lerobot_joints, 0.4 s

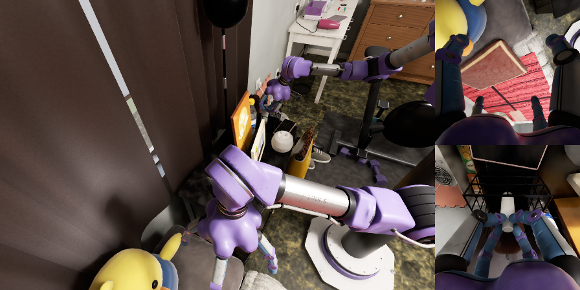R joints 0 40 105 61 -103 23, 548 -494 834, 31 -16 -94, 91 33 24, 20, tips 0 -16 177, 17 1 175, 1 23 178, -22 -2 178. L joints 55 -1 60 44 -143 128, 759 298 1007, 8 19 -98, -24 -95 -20, 195, tips 0 110 179, 110 0 179, 0 -110 179, -110 0 179. Camera 743 452 1568, 7 -67 -74, -100 -4 -6
{"right_j1.pos": 0.0, "right_j2.pos": 39.8, "right_j3.pos": 104.9, "right_j4.pos": 60.9, "right_j5.pos": -102.8, "right_j6.pos": 23.0, "right_grip.pos": 10, "right_thumb_x.pos": 0.0, "right_thumb_y.pos": -16.0, "right_thumb_z.pos": 176.8, "right_index_x.pos": 16.6, "right_index_y.pos": 0.6, "right_index_z.pos": 175.3, "right_middle_x.pos": 1.2, "right_middle_y.pos": 23.3, "right_middle_z.pos": 178.1, "right_ring_x.pos": -21.9, "right_ring_y.pos": -1.6, "right_ring_z.pos": 177.6, "left_j1.pos": 54.8, "left_j2.pos": -1.0, "left_j3.pos": 60.3, "left_j4.pos": 43.9, "left_j5.pos": -142.9, "left_j6.pos": 127.8, "left_grip.pos": 100, "left_thumb_x.pos": 0.0, "left_thumb_y.pos": 109.8, "left_thumb_z.pos": 178.8, "left_index_x.pos": 109.9, "left_index_y.pos": 0.0, "left_index_z.pos": 178.8, "left_middle_x.pos": 0.0, "left_middle_y.pos": -109.9, "left_middle_z.pos": 178.8, "left_ring_x.pos": -109.9, "left_ring_y.pos": 0.0, "left_ring_z.pos": 178.8}

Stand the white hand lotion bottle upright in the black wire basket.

{"right_j1.pos": -0.2, "right_j2.pos": 39.6, "right_j3.pos": 104.9, "right_j4.pos": 60.5, "right_j5.pos": -102.5, "right_j6.pos": 22.9, "right_grip.pos": 2, "right_thumb_x.pos": -1.0, "right_thumb_y.pos": -14.2, "right_thumb_z.pos": 175.7, "right_index_x.pos": 12.8, "right_index_y.pos": 2.0, "right_index_z.pos": 173.4, "right_middle_x.pos": -5.2, "right_middle_y.pos": 8.3, "right_middle_z.pos": 170.1, "right_ring_x.pos": -9.3, "right_ring_y.pos": 6.0, "right_ring_z.pos": 170.8, "left_j1.pos": 54.8, "left_j2.pos": -1.0, "left_j3.pos": 60.3, "left_j4.pos": 43.9, "left_j5.pos": -142.9, "left_j6.pos": 127.7, "left_grip.pos": 100, "left_thumb_x.pos": 0.0, "left_thumb_y.pos": 109.8, "left_thumb_z.pos": 178.8, "left_index_x.pos": 109.9, "left_index_y.pos": 0.0, "left_index_z.pos": 178.8, "left_middle_x.pos": 0.0, "left_middle_y.pos": -109.9, "left_middle_z.pos": 178.8, "left_ring_x.pos": -109.9, "left_ring_y.pos": 0.0, "left_ring_z.pos": 178.8}
